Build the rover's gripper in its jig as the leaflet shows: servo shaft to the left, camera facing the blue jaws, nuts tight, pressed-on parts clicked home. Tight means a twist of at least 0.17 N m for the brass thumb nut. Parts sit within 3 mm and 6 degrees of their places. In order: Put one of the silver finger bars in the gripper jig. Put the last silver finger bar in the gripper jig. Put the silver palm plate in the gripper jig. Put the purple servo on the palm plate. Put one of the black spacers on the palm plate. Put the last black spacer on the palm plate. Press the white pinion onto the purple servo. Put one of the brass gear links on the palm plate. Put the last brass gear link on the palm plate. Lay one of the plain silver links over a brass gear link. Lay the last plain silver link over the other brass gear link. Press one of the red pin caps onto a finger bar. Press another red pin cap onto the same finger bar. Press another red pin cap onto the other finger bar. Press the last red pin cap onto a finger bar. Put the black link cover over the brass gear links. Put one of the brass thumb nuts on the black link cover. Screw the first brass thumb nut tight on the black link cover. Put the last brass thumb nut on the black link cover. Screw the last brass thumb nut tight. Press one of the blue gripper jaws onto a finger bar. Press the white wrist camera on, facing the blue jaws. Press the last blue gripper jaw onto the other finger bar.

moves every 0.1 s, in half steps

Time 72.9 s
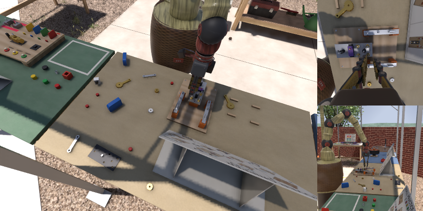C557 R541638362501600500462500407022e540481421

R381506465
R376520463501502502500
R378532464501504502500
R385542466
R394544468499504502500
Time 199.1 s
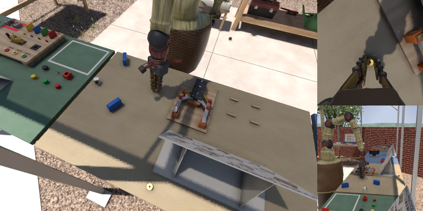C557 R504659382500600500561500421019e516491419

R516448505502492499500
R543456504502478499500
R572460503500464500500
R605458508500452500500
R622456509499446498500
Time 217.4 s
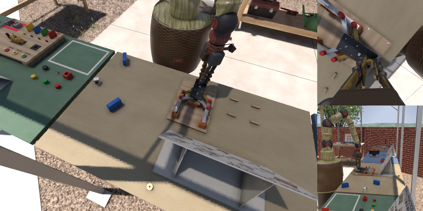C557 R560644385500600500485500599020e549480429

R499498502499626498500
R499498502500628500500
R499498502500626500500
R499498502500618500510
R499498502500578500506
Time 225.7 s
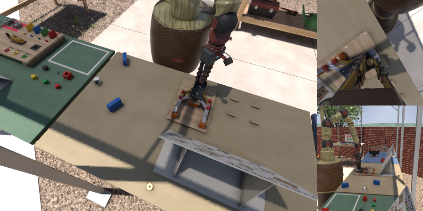C557 R559644385500600500580500560026e549480429

hold
hold
R498478501500498500500
R493462496500496500525
R473462481500488500500
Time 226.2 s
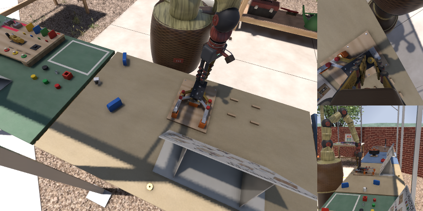C557 R559640385500600500579500561026e548478431

R452478460500476500500
R428490434500462500500
R410494417500452500500
R397496410501446502500
R394496407499444502500
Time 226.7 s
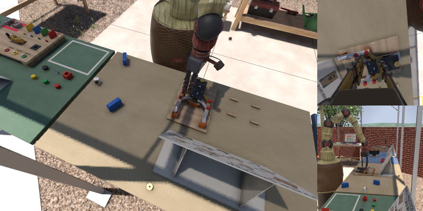C557 R539638366501600501551499586045e539480424

R397498408499444502500
R398500406498444501500
R398502406497442503500
R399504403495440504500
R403508402494438502500
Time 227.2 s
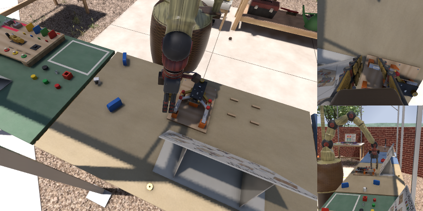C557 R513639341501600500503500600051e526489410

R408512398494436502500
R413518393492432502500
R420518389491430505500
R431522383491428505500
R442522378491428505500
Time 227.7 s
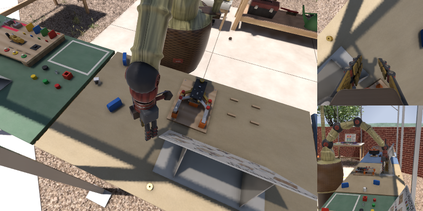C557 R493645312502600495445505583051e514505395

R451524375491428505500
R459522372492426507500
R480518372494422508500
R505514373494418508500
R540506383494416508500
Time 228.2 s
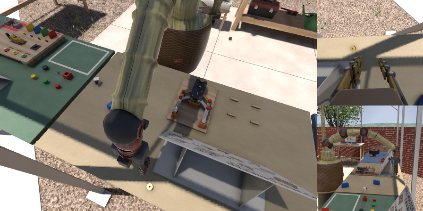C557 R487650280502600493405504530051e510531378

R565500397494418508500
R568500423494434508500
R553506448495452506500
R530506476496474501500
R512500492
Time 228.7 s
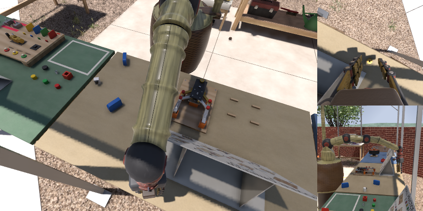C557 R499652264501600492401500486051e516551370

hold
hold
hold
hold
hold
R504496505
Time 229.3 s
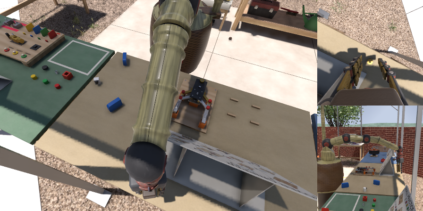C557 R499652264502600491401500486051e516551370

hold
hold
hold
R499520517500500500486
R497546526
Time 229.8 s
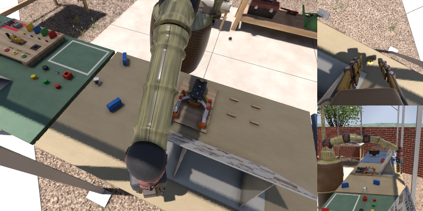C557 R499653265502600491401500486051e516550370

R497556524
R499540511
R501520504
R501504504
hold
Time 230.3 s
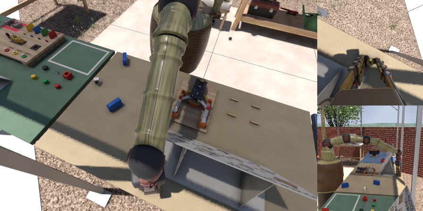C557 R499663267502600491401501486037e516554370

R500496506501500502473
hold
hold
hold
R501496504
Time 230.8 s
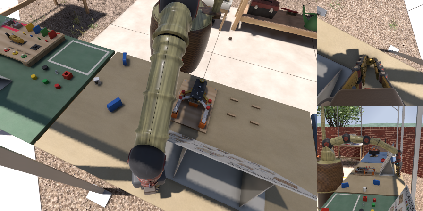C557 R499663267501600492401500486020e516554370

hold
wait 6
R499494504
hold
hold
hold
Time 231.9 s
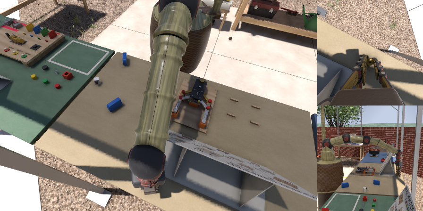C557 R498662267501600492401500486019e516554370

R501466504
R499436504498498501500
R492404502498490501500
R481398508501478502500
R466392511501456504500
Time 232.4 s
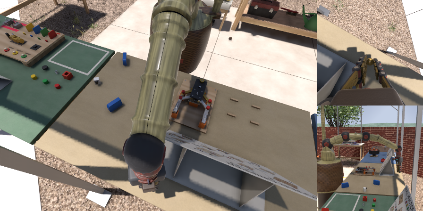C557 R497647267501600491402499479019e516542372

R455394522502436506500
R457404551504424505500
R470416580506418505500
R491434607506416506500
R510448620508414506500
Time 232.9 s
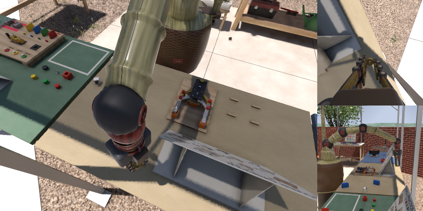C557 R489625281502600493435496424019e512518383

R535468627510414505500
R554484628509414503500
R571500625509416501500
R582508619508418500500
R589512615510420499500
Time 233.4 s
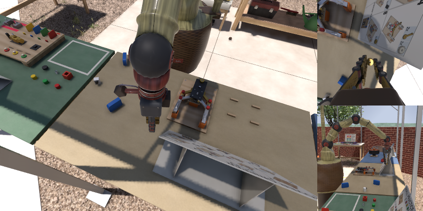C557 R500622310501600499496499400019e520495400

R593516612510420499500
R596520609510422497500
R599522606509422495500
R602522601506422494500
R602524601506420494500
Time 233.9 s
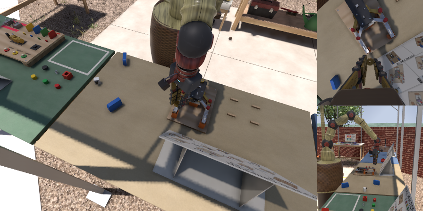C557 R524627337501600506561504421019e532486411

R600524601504422493500
R598524602502422493500
R584522589502432493500
R566522574502444493500
R544524547502464493500
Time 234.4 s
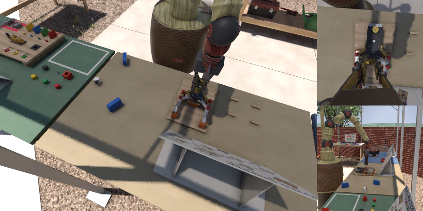C557 R549634362500600509598502479019e542482420

R520524525501482496500
R505520509499494498500
R499512504
R499506502
R499502502500500500500
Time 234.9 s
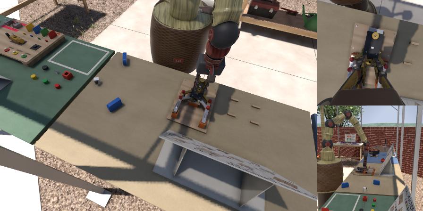C557 R552639365501600509599500487019e544483419

R499500502
hold
hold
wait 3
R498498499
hold
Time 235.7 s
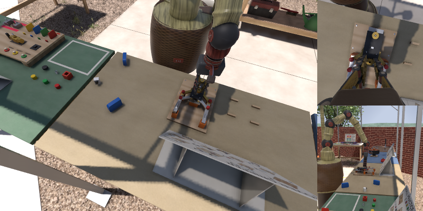C557 R552640365501600509599500487019e544484418

R496496501
hold
hold
R499500502
R498504501
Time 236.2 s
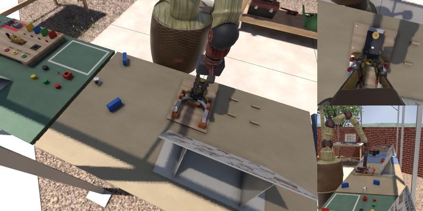C557 R552640365501600509599500487019e544484418

R496508501
R496508501
R499508502
R499508502
hold
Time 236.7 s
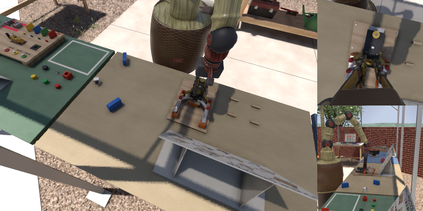C557 R552643365501600509599500487019e544486416

hold
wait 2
R499498502
R499502502500500500510
R499502502500500500506
R499500502
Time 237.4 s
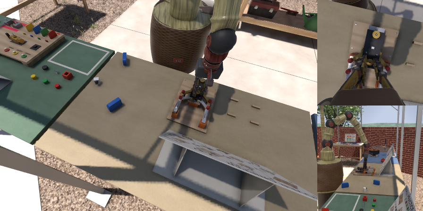C557 R552643365501600509599500487019e544486416

hold
hold
hold
hold
hold
hold
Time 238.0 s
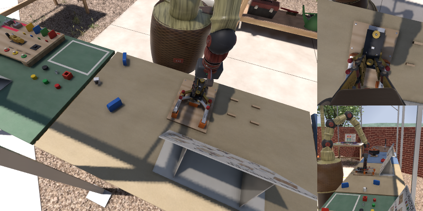C557 R552644365501600509599500487026e544486416

R497496505490500501500
R497496505482500501484
R500494506485500500500
R499496504494500500500
hold
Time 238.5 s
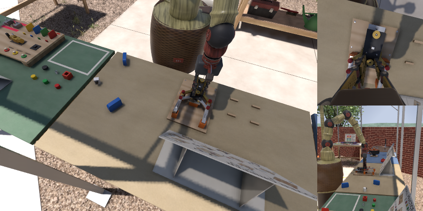C557 R552643366500600500599500487023e544484420

hold
hold
hold
hold
hold
